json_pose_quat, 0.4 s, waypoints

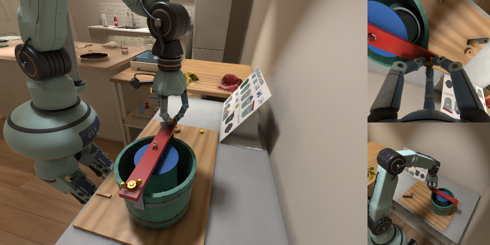R 439 -156 1019, 0 0 -100, 25 97 0, 16, tips 0 -15 147, 12 7 148, -15 11 148. Base. Camera 496 -586 1295, -3 83 -56, 100 6 4
{"arm": {"position": [0.439, -0.156, 1.019], "rotation": [0.000, -0.124, -0.992, -0.001], "gripper": 0.016, "thumb": [0.000, -0.015, 0.147], "index": [0.012, 0.007, 0.148], "middle": [-0.015, 0.011, 0.148]}, "base": [0.000, 0.000, 0.000]}

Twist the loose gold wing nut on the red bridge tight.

{"arm": {"position": [0.440, -0.157, 1.019], "rotation": [-0.001, -0.569, -0.822, 0.000], "gripper": 0.000, "thumb": [0.000, -0.015, 0.146], "index": [0.012, 0.007, 0.146], "middle": [-0.006, 0.004, 0.147]}}
